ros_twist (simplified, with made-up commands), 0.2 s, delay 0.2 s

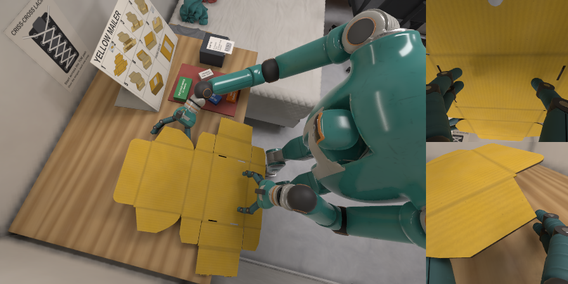R 632 -114 30, 64 64 -42, 74 -67 10, 118, tips 0 -68 146, 12 67 147, -12 67 147. L 367 107 27, 43 -21 -88, 36 93 -5, 110, tips 0 64 146, 12 -62 147, -12 -62 147. Base. Camera 523 163 741, -8 -34 -94, -99 11 5

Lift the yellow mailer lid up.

right_twist: {linear: {x: 0.000, y: 0.000, z: 0.000}, angular: {x: 0.00, y: 0.00, z: 0.00}}
right_gripper: {position: 0.118}
right_thumb: {thumb_x: 0.000, thumb_y: 0.000, thumb_z: -0.005}
right_index: {index_x: 0.000, index_y: 0.000, index_z: 0.000}
right_middle: {middle_x: 0.000, middle_y: 0.000, middle_z: 0.000}
left_twist: {linear: {x: 0.143, y: -0.056, z: 0.010}, angular: {x: -0.30, y: -0.60, z: 0.03}}
left_gripper: {position: 0.109}
left_thumb: {thumb_x: 0.000, thumb_y: 0.000, thumb_z: 0.000}
left_index: {index_x: 0.000, index_y: 0.000, index_z: 0.000}
left_middle: {middle_x: 0.000, middle_y: 0.000, middle_z: 0.000}
cmd_vel: {linear: {x: 0.000, y: 0.000}, angular: {z: 0.00}}
